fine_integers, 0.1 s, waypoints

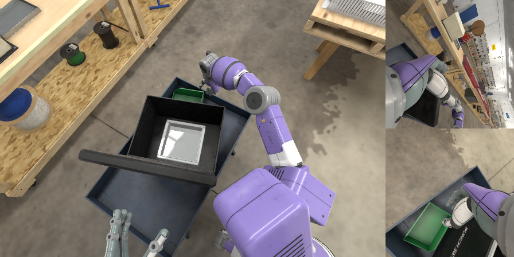R 590 -510 890, 53 20 -82, -77 -28 -57, 34, tips 15 22 124, 23 71 126, 6 71 125, -10 40 66. L 387 76 1379, 28 -96 0, -86 -25 44, 96, tips 15 12 123, 21 -106 124, 4 -106 125, -13 -107 122. Camera 303 -18 1762, 24 -29 -93, -85 -52 -6
59038,-50950,89017,-21332,14958,-4626,3387,1512,2214,12449,2347,7084,12561,632,7118,12521,-1010,4033,6610,38707,7561,137939,15349,-6800,10790,9600,1505,1198,12309,2112,-10564,12424,395,-10617,12531,-1256,-10691,12154

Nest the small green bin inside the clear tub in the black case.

59039,-50950,86817,-21328,14956,-4626,3335,1534,2263,12482,2345,7103,12564,630,7136,12527,-935,4034,6619,38537,7457,135739,15293,-6849,10837,9600,1503,1197,12309,2112,-10564,12424,394,-10617,12530,-1257,-10691,12154
